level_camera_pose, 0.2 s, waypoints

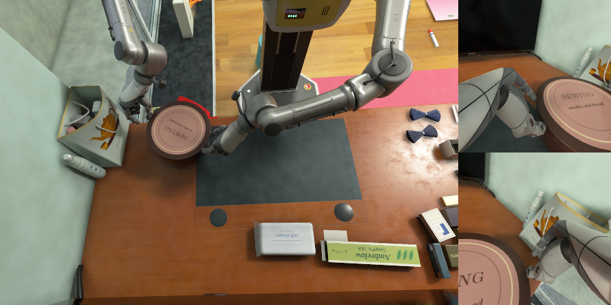R -364 738 423, 0 97 -24, -89 -11 -44, 13, tips 15 30 134, 16 71 135, 7 47 81, -10 44 71. L -126 759 332, -67 71 21, 38 9 92, 34, tips 13 -14 134, 16 -81 135, 7 -47 75, -11 -44 66. Camera 856, -6 93 36, 100 7 0
R409684356500597476411489456013t500500500i500500500m500500500r500500500 L468690333433571521538509592034t500500500i500500500m500500500r500500500

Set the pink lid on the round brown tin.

R410686356500597475411488456028t497484501i501501500m499500499 L467691334432570521537508592020t501495500i500498500m500500502r500501502
